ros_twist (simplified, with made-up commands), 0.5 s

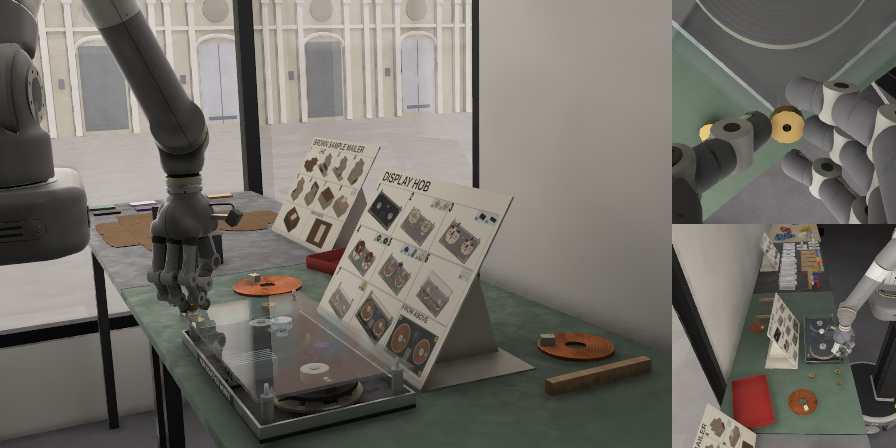R 326 259 935, 0 -1 -100, -70 -72 1, 22, tips 0 -21 175, 30 10 175, 0 24 178, -30 10 174. Base. Camera 143 -1006 1292, 33 93 -19, 94 -34 -4

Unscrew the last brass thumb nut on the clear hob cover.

twist: {linear: {x: 0.001, y: 0.001, z: 0.000}, angular: {x: 0.02, y: 0.01, z: 2.14}}
gripper: {position: 0.007}
thumb: {thumb_x: 0.000, thumb_y: 0.000, thumb_z: 0.000}
index: {index_x: 0.000, index_y: 0.000, index_z: 0.000}
middle: {middle_x: 0.000, middle_y: 0.000, middle_z: 0.000}
ring: {ring_x: 0.000, ring_y: 0.000, ring_z: 0.000}
cmd_vel: {linear: {x: 0.000, y: 0.000}, angular: {z: 0.000}}
